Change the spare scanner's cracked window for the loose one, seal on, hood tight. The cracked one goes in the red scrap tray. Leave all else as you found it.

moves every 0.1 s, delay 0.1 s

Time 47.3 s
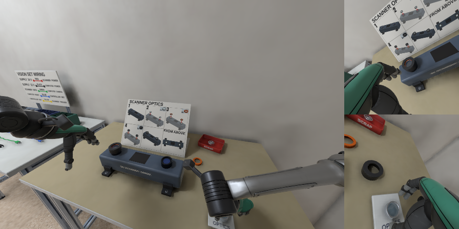C524 R543606304500600500582500557058t515510624i523584625m506583625r490541566l478539560e601530277 L424569328500600500491500400096t515512623i521394624m504394625r487393622l472396602e375532233

R500510500
hold
R500500499
hold
R500500500t500503500i500497500m501497500
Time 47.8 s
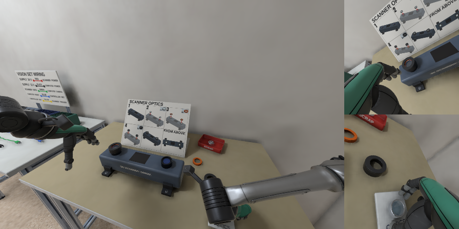C524 R543611304500600500582500557058t515510624i523584625m506583625r490541566l478539560e600532277 L424569328500600500491500400096t515512623i521394624m504394625r487393622l472396602e375532233

Rt500505500i500494500m501495500
R500501500t500505500m500495500
Rt500505500i500495500m500495500
Rt500504500i500496500m500495500
Rt500504500i500496500m500495500
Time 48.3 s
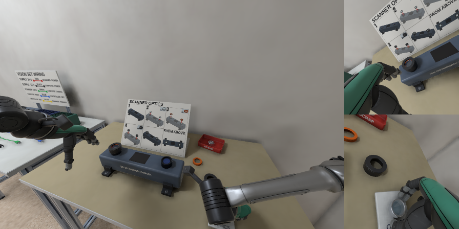C524 R543611304500600500582500557048t515515624i523578625m506578625r490541566l478539560e600533277 L424569328500600500491500400096t515512623i521394624m504394625r487393622l472396602e375532233

Rt500504500i500496500m500495500
Rt500504500i500496500m500495500
Rt500504500i500496500m500495500
Rt500504500i500496500m500495500
Rt500499500i500496500m500498500
